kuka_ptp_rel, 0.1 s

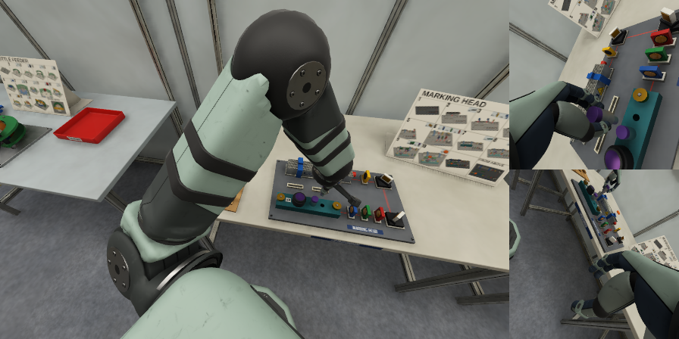R joints 149 36 -66 97 -69 -42 -80, 322 -485 182, 0 0 -100, 58 82 0, 51, tips 12 8 104, 20 71 105, 5 71 105, -8 34 56. L joints 143 -10 22 115 21 6 21, 506 78 149, -2 1 -100, -100 -5 2, 17, tips 13 -23 104, 20 -53 105, 5 -54 106, -8 -36 47. Torso joints 777. Base. Head 40 52. Camera 111 46 654, 47 40 -78, 64 -76 0

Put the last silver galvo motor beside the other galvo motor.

R: PTP_REL {A1 -0.01, A2 -0.10, A3 -0.04, A4 0.15, A5 0.00, A6 0.07, A7 -0.08}
R: GRIP(51.1)
L: PTP_REL {A1 -3.14, A2 1.04, A3 1.45, A4 -1.10, A5 2.15, A6 1.81, A7 -1.39}
L: GRIP(2.4)
